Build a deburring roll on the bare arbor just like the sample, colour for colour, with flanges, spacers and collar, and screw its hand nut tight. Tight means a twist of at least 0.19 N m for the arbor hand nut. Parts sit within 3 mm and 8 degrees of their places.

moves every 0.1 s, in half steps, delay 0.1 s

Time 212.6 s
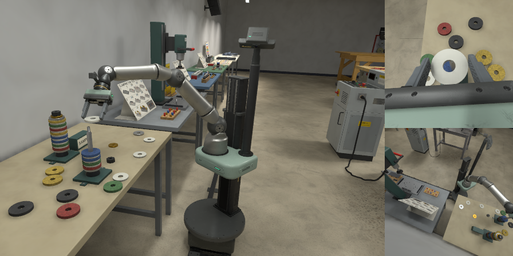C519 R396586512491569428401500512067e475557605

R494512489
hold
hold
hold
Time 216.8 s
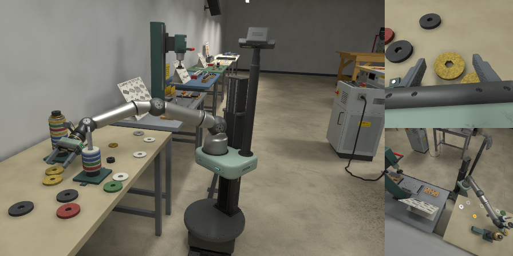C519 R358636501467549419407500538083e452595598

hold
hold
R495514485
R487530472
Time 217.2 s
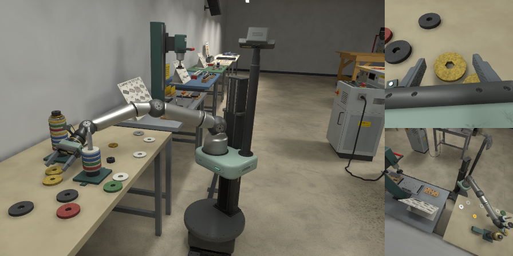C519 R357638500467549419407499538083e452596597

R490544470
R493544484498502499500
R496534494
R499522497500500500500
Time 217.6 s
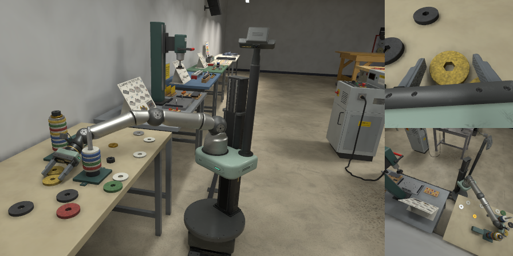C519 R355647495466548419408500538083e451606591

R501510498
hold
hold
hold
R500500500500500500460
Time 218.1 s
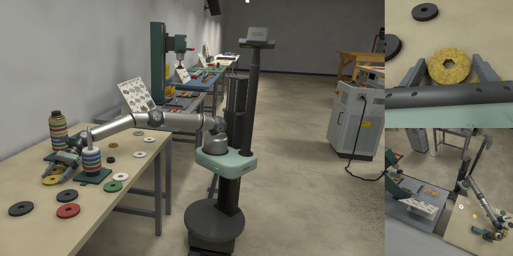C519 R356649495467549419408500538083e451608590

R500500500500500500460
R500500500500500500460
R500500500500500500490
R500498500500500500490
R501486503500500500490
R501472503
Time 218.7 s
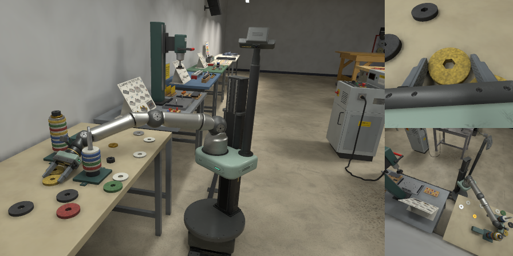C519 R356649495467549419408500538075e451608590

R502452507
R505438510500498500500
R510418519500496500500
R513408522500494500500
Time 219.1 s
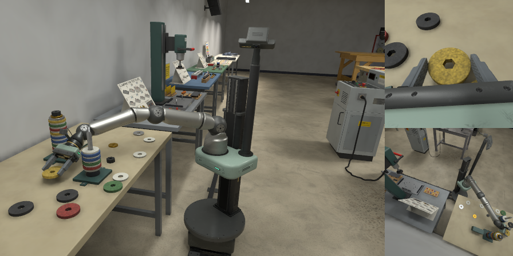C519 R356639496467548419407500538075e452602592

R515402527500494500500
R519406529501492498500
R525406529500492500500
R527408530500492500500
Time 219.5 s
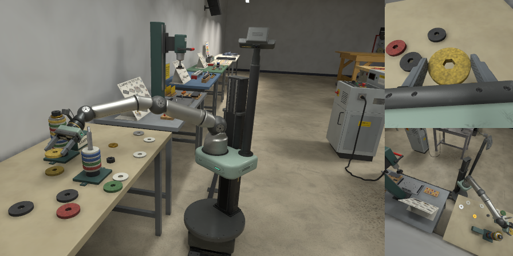C519 R360618502471549418406500533075e455590596

R533408530500492500500
R538412530500492500500
R547414529500492500500
R558424522500492500500e533436541
